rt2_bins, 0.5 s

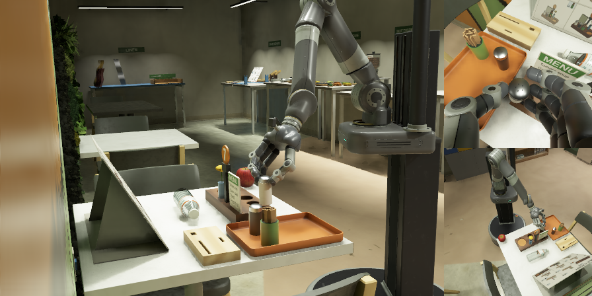R 454 399 866, 43 52 -74, 77 -64 0, 33, tips 0 -27 176, 30 22 177, 0 29 179, -30 23 178. Base. Camera 482 1778 1214, 7 -98 -18, -100 -7 -3

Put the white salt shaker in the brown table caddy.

0 138 117 119 127 128 123 225 128 125 129 128 128 128 128 130 128 128 129 128 128 128 128
